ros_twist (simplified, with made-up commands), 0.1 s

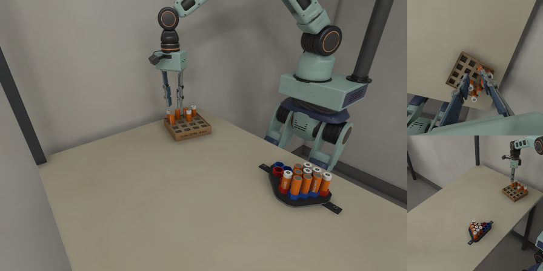R 543 -250 133, 0 0 -100, 52 -85 0, 32. Base. Camera 978 472 462, -54 -68 -50, -78 62 0

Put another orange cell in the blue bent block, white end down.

twist: {linear: {x: -0.003, y: -0.031, z: -0.053}, angular: {x: 0.00, y: 0.00, z: 0.00}}
gripper: {position: 0.032}
cmd_vel: {linear: {x: 0.000, y: 0.000}, angular: {z: 0.00}}
